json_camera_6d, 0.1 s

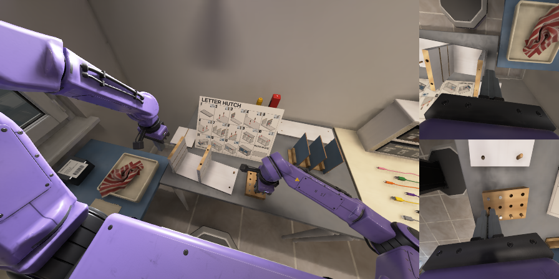R 209 212 606, 0 61 79, 19 -78 60, 6. L -202 31 585, 0 61 79, -93 -28 23, 0. Base. Head 14 52. Camera 699, 0 -62 -79
{"right": {"position": [0.209, 0.212, 0.606], "rotation": [-0.982, -0.150, 0.114, 0.188, -0.777, 0.600], "gripper": 0.006}, "left": {"position": [-0.202, 0.031, 0.585], "rotation": [-0.363, 0.736, -0.571, -0.932, -0.284, 0.225], "gripper": 0.000}, "base": [0.000, 0.000, 0.000], "head": [0.246, 0.908]}

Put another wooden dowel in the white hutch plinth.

{"right": {"position": [0.194, 0.210, 0.609], "rotation": [-1.000, -0.012, 0.013, 0.017, -0.791, 0.611], "gripper": 0.000}, "left": {"position": [-0.203, 0.031, 0.585], "rotation": [-0.363, 0.736, -0.571, -0.932, -0.284, 0.225], "gripper": 0.000}, "base": [0.000, 0.000, 0.000], "head": [0.246, 0.908]}
